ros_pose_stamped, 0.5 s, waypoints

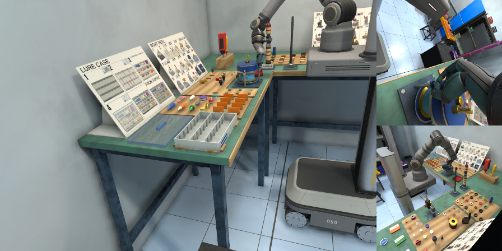R 403 36 887, 19 9 -98, -42 91 0, 0, tips 15 30 90, 16 44 91, 5 36 58. Base. Camera 167 1428 1223, 40 -82 -42, -91 -39 -11
pose: {position: {x: 0.4032, y: 0.0356, z: 0.8874}, orientation: {x: -0.213, y: 0.972, z: 0.022, w: 0.100}}
gripper: {position: 0.0000}
thumb: {thumb_x: 0.0149, thumb_y: 0.0301, thumb_z: 0.0898}
index: {index_x: 0.0159, index_y: 0.0438, index_z: 0.0912}
middle: {middle_x: 0.0055, middle_y: 0.0365, middle_z: 0.0582}
base: {forward: 0.0000, left: 0.0000, turn_left: 0.000}

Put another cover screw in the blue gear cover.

pose: {position: {x: 0.4030, y: 0.0359, z: 0.8870}, orientation: {x: -0.212, y: 0.972, z: 0.022, w: 0.100}}
gripper: {position: 0.0049}
thumb: {thumb_x: 0.0150, thumb_y: 0.0271, thumb_z: 0.0907}
index: {index_x: 0.0150, index_y: 0.0523, index_z: 0.0921}
middle: {middle_x: 0.0056, middle_y: 0.0364, middle_z: 0.0613}
base: {forward: 0.0001, left: -0.0002, turn_left: 0.000}
